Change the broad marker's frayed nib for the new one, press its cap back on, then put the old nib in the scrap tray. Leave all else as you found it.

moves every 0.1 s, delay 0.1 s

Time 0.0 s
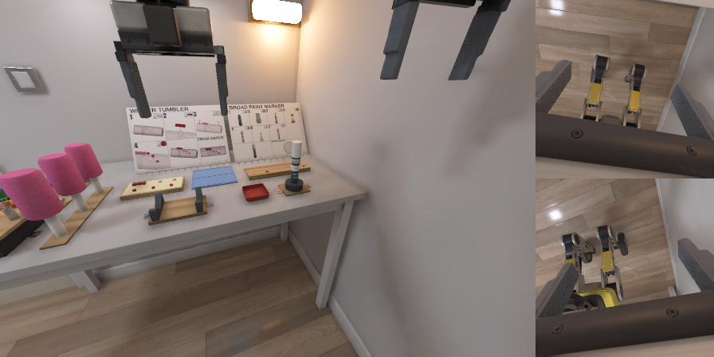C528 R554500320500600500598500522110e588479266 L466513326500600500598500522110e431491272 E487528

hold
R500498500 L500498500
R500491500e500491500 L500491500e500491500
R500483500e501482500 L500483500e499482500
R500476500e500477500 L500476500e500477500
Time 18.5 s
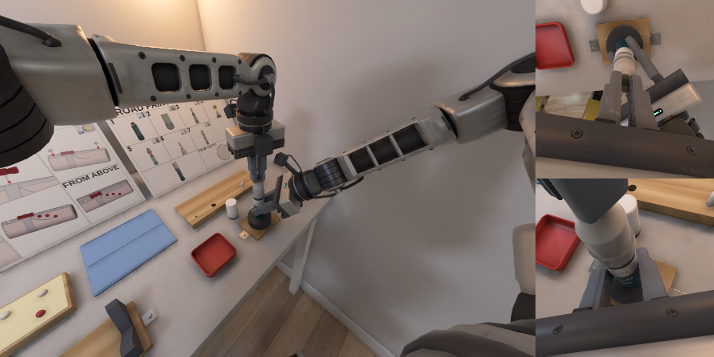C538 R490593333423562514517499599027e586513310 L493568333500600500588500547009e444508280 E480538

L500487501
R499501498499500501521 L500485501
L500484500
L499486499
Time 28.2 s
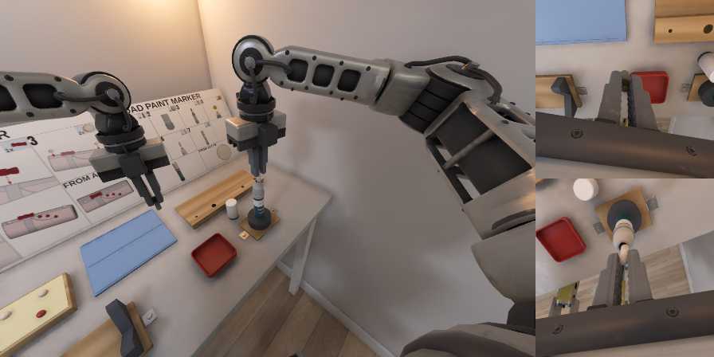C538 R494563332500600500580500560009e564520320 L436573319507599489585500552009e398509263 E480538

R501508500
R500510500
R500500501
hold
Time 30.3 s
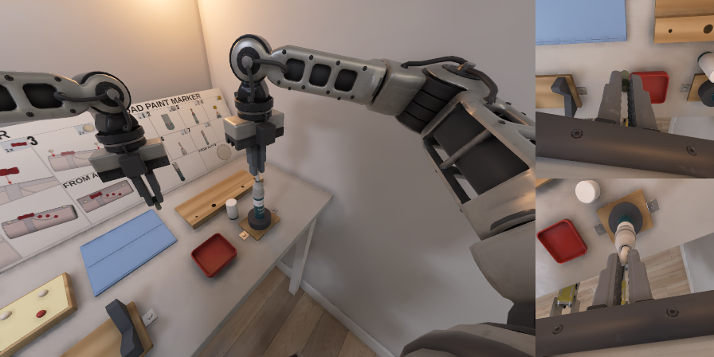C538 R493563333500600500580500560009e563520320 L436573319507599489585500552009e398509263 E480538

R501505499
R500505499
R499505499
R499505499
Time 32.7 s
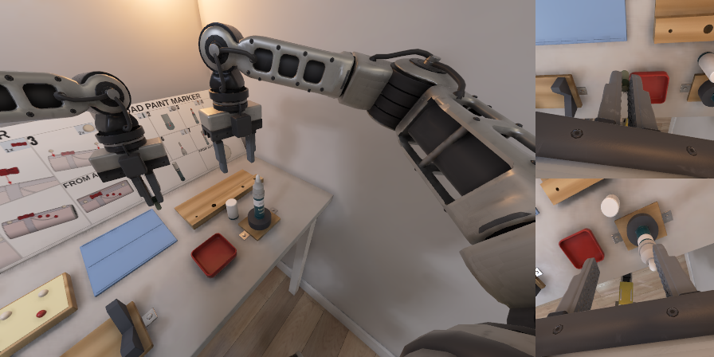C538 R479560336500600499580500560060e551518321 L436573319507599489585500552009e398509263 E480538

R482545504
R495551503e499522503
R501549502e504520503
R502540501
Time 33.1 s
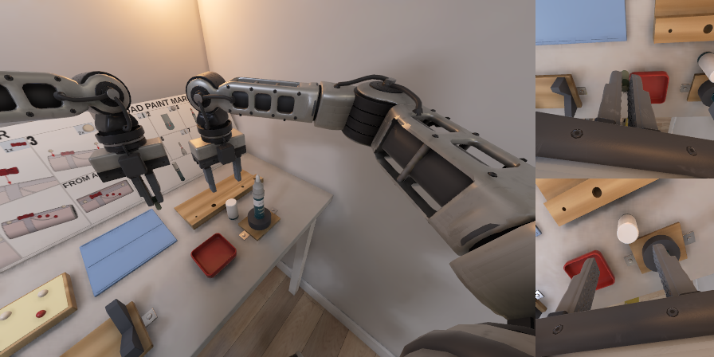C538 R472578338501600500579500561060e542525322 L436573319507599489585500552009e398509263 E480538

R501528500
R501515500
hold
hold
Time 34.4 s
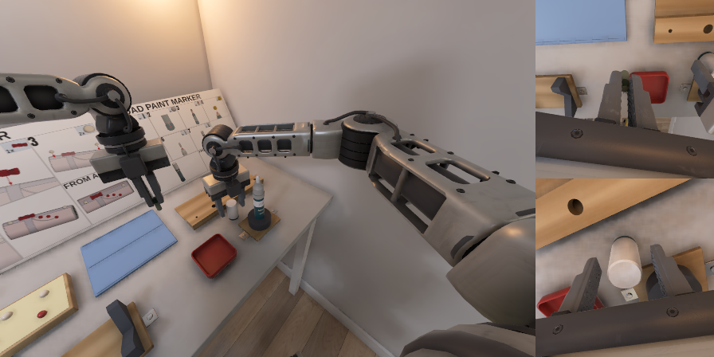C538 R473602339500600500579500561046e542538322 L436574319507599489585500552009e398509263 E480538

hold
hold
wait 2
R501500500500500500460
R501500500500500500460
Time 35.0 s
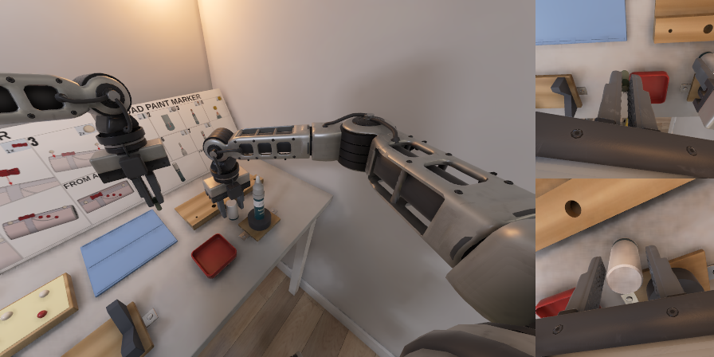C538 R473603339500600500579500561046e542538322 L436574319507599489585500552009e398509263 E480538

R500500500500500500460
R500500500500500500490
R500495500500500500490
R500486499500500500490
R500475499
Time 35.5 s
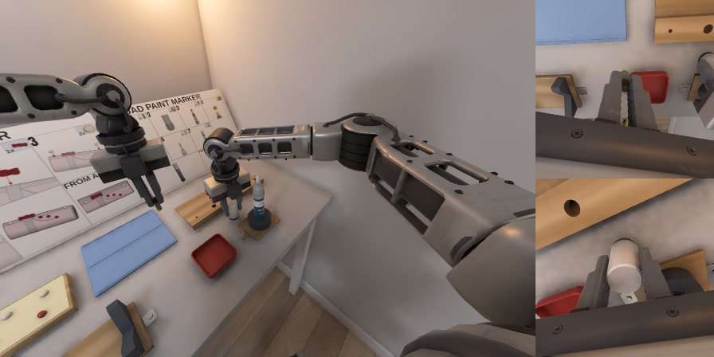C538 R473602339500600500579500561031e543538322 L436574319507599489585500552009e398509263 E480538

R500465499
R500457500
R500450501
R501447501
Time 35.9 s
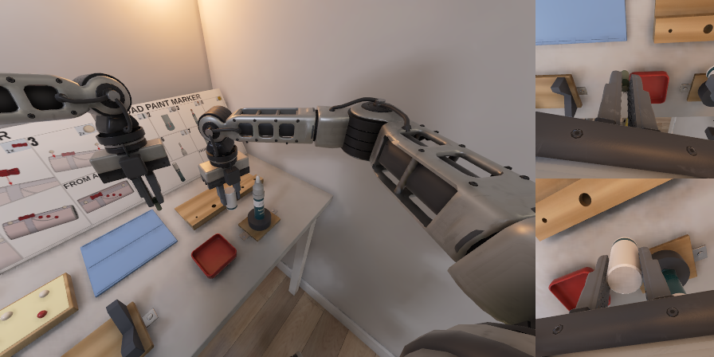C538 R473588339500600500579500561031e543531322 L436574319507599489585500552009e398509263 E480538

R503447500
R508449499
R515452497
R519464495
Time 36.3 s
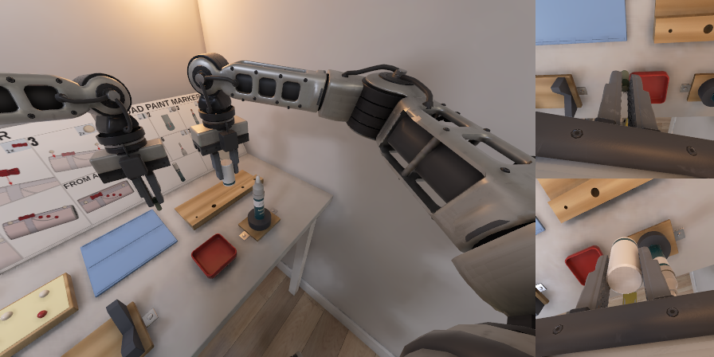C538 R475566339500600500579500561031e544521321 L436574319507599489585500552009e398509263 E480538

R519480495
R514493496499501500500
R507498498
hold
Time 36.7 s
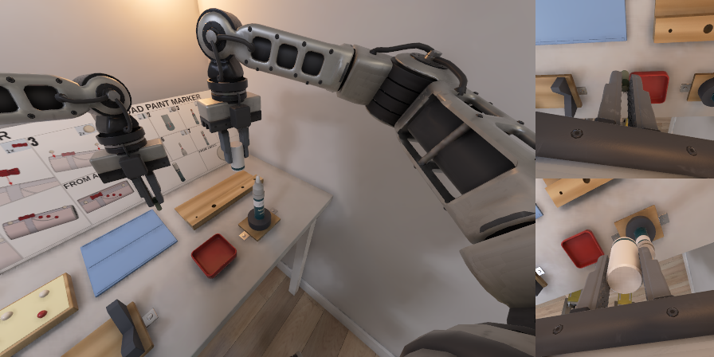C538 R482555337500600500580500560031e550517320 L436574319507599489585500552009e398509263 E480538

hold
R510501496
R521502492
R526507491
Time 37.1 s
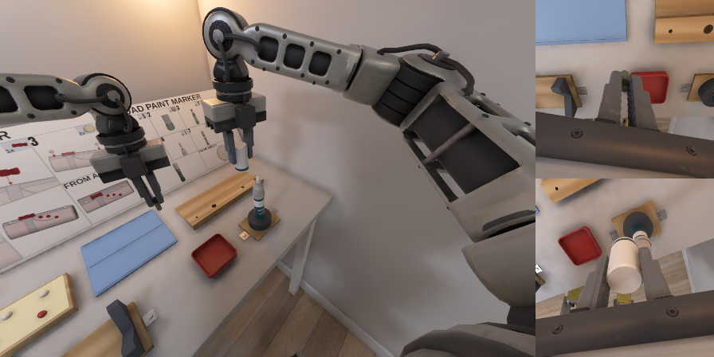C538 R485555335500600500580500560031e553517320 L436574319507599489585500552009e399509263 E480538

R524513492e526504498
R515520495
R506523498
R500522500
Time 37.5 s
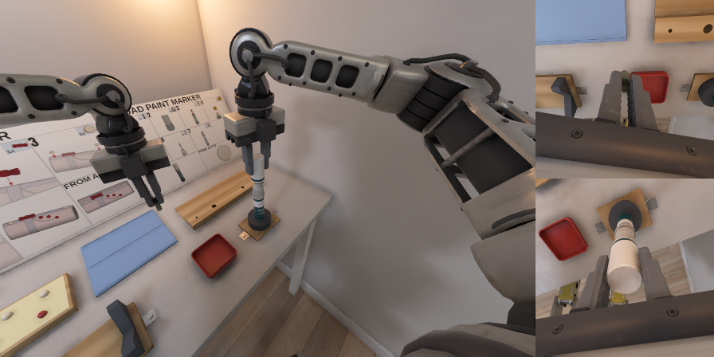C538 R493562333500600500580500560031e563519320 L436574319507599489585500552009e398509263 E480538

R498518501
R498515500
R499513498
R500511498
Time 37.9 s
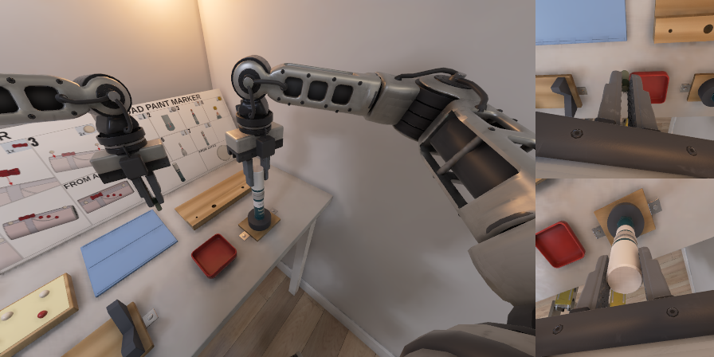C538 R493569333500600500580500560031e563523320 L436574319507599489585500552009e398509263 E480538

R501510499
R500510500
R500512500
R499512499
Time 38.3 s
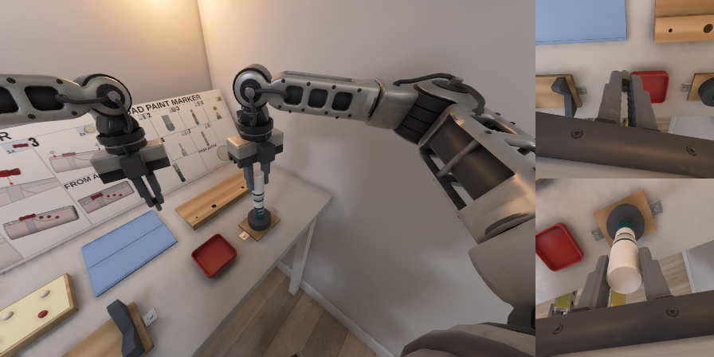C538 R493572333500600501580500560031e564525321 L436574319507599489585500552009e398509263 E480538

hold
hold
hold
R501507499
R502504500498499500519
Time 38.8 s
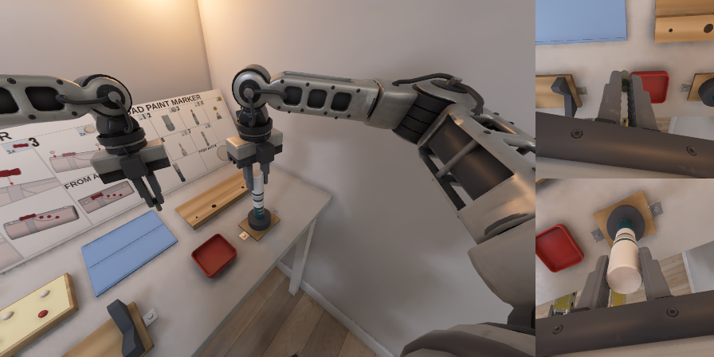C538 R492572333500600501580499560031e563525321 L436574319507599489585500552009e398509263 E480538

R501503500
hold
R500499499500500500500
R500497500500500500505 L501500500
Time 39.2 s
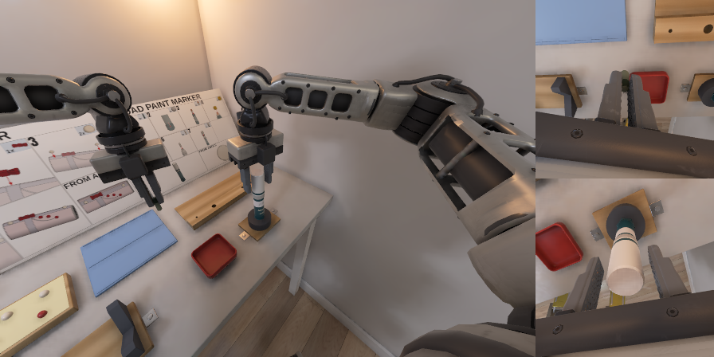C538 R493573333500600500579500561050e564525321 L436574319507599489585500552009e398509263 E480538

R500488500 L508504498498500499500
R500476499500500500508 L518509495495500497500
R500465499 L529516493492499495500
R501459500500500500517 L537521491490499494500
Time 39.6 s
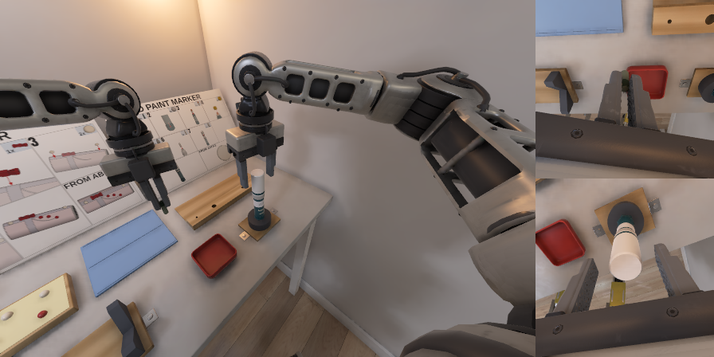C538 R493566332500600500580500561063e564523320 L441576318510598484585500552009e400510265 E480538

R501457500 L540522488488499493500
R502459500500500500510e496473493 L538520486488499492500
R502467500e498471491 L533520485492499494500
R501476500e499477492 L528519486496500496500
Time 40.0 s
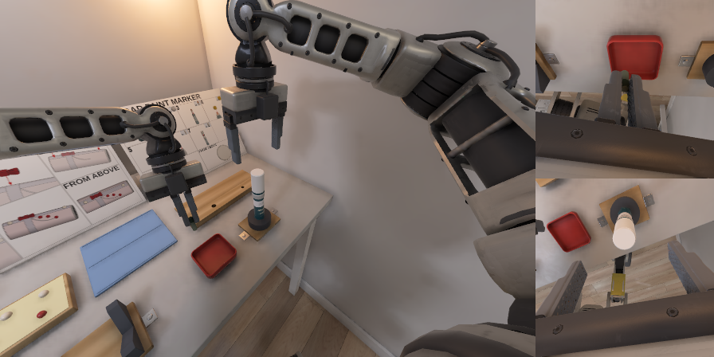C538 R493548332500600500580500561090e562513319 L458585313520593468584500554009e406518272 E480538

R501488500e499487496 L521515487
R500496500 L515511490
L507506494
hold
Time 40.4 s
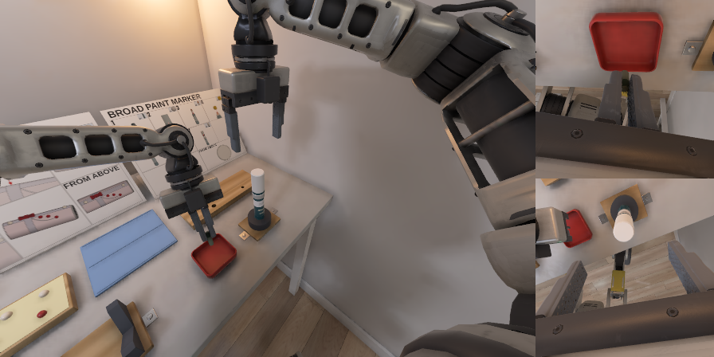C538 R494543332500600500579500561090e562507316 L466591308522592466585499553009e408521274 E480538

hold
hold
L502510498
L504519496
L503523495
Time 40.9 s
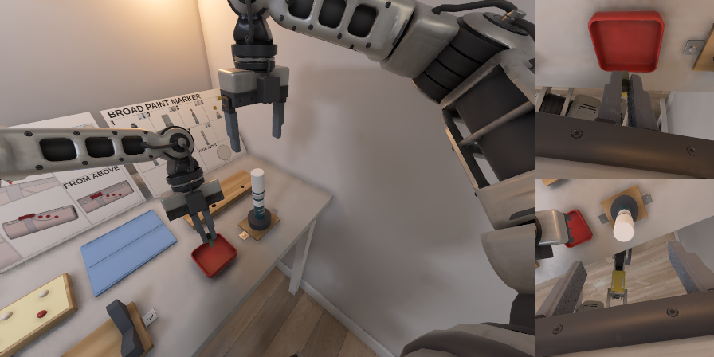C538 R494543332500600500579500561090e562507316 L466592307522592467584499554009e408522274 E480538

L501520497e502507502
L500516498
L500510499500500500517
L499505499
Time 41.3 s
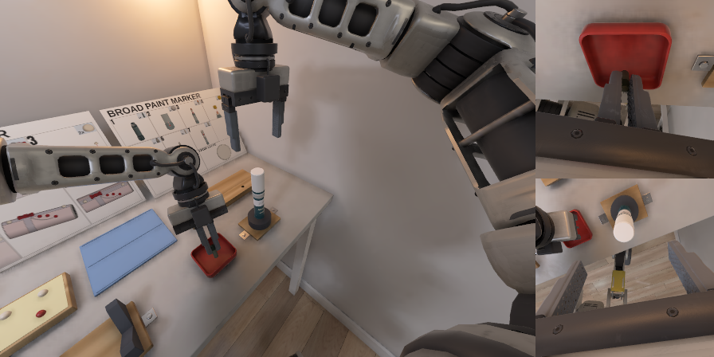C538 R494543332500600500579500561090e562507316 L467600306522592466585499553009e408525275 E480538

L499503501
hold
hold
hold
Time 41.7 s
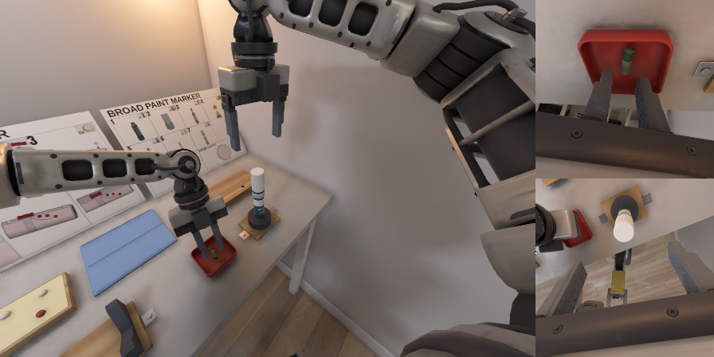C538 R494543332500600500579500561090e562507316 L467602306522591466585499553026e409526275 E480538

L499489501
L497478503500500500505
L495467506
L494461509500500500515
L492457513
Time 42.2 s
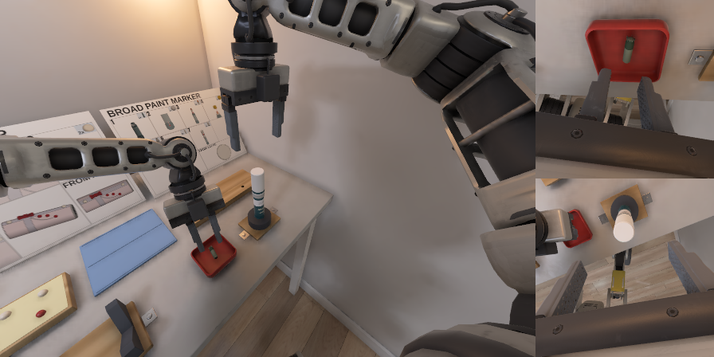C538 R494543332500600500579500561090e562507316 L465594307522591466585499553031e408522274 E480538

L491459514500500500506e505481498
L493468511e505484499
L497478507
L499489503
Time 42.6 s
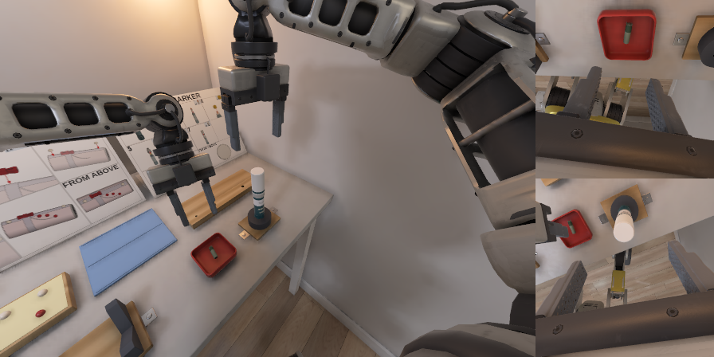C538 R494543332500600500579500561090e562507316 L462577312522592467584499553050e409515273 E480538

L499497501
hold
hold
hold
